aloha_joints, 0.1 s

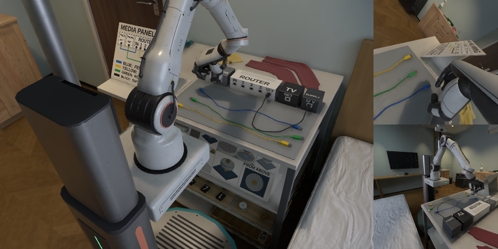R joints -1 33 106 -106 -59 52, 606 163 78, 23 8 -97, -15 99 5, 10, tips 24 44 155, 25 89 157, 9 61 106, -14 57 94, -30 55 85. Torso joints 545. Base. Camera -373 -469 797, 59 48 -65, 58 -81 -8
[-0.024, 0.571, 1.846, -1.848, -1.035, 0.909, 0.07, 0.024, 0.044, 0.155, 0.025, 0.089, 0.157, 0.009, 0.061, 0.106, -0.014, 0.057, 0.094, -0.030, 0.055, 0.085, 0.545, 0.000, 0.000, 0.000]

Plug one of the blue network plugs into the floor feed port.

[-0.033, 0.622, 1.776, -1.871, -1.143, 0.868, 0.07, 0.024, 0.044, 0.155, 0.024, 0.089, 0.156, 0.009, 0.061, 0.106, -0.014, 0.057, 0.094, -0.029, 0.055, 0.085, 0.545, 0.000, 0.000, 0.000]
